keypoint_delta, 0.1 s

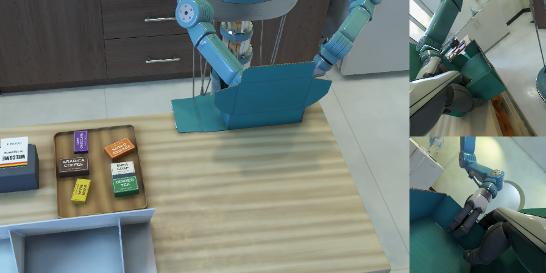R 349 1366 1439, 46 88 11, 85 -47 21, 52, tips 15 13 124, 21 81 126, 4 79 126. L 372 1393 1501, 0 100 -1, 93 0 37, 6, tips 15 -49 123, 21 -68 124, 4 -72 124. Base. Camera 2222, 4 73 68, 100 -5 0

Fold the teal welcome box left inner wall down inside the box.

R498495499502498501495502499t500501500i500494500m500497500 L502500500494500498506501503t503482491i499514496m501511496
